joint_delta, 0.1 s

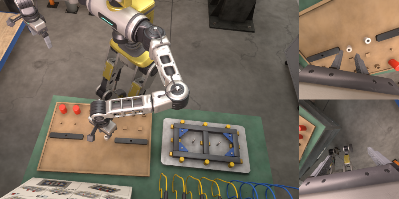R joints 83 54 -57 123 -78 115 -109, 343 -213 226, 0 0 -100, 0 -100 0, 110. L joints 93 61 -100 104 -90 82 49, 434 294 79, 0 0 -100, 11 -99 0, 37. Torso joints 408. Base. Camera 639 666 1032, -42 -31 -85, -66 75 6

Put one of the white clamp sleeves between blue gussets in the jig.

R500501500500500500499500 L495498499498496493500500 B500500500
